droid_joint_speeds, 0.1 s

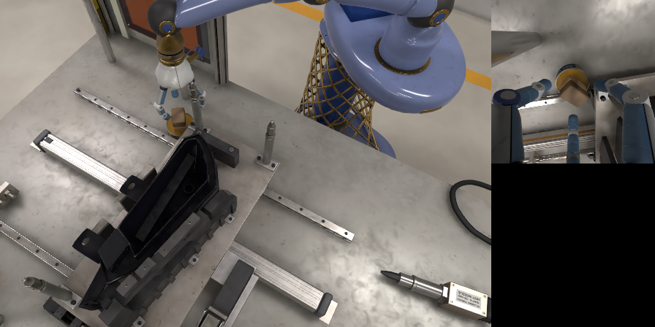R joints 89 63 -3 39 10 75 -99, 89 -653 897, 12 -5 -99, 99 11 12, 75, tips 0 -46 146, 39 23 147, -40 23 146. Torso joints 505. Camera 696 -648 1669, -45 14 -88, 25 97 2

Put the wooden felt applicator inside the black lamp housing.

[-0.01, -0.04, 0.09, 0.11, -0.08, -0.07, -0.46, 0.46, 0.000, 0.000, 0.000, 0.000, 0.000, 0.000, 0.000, 0.000, 0.000, -0.001]
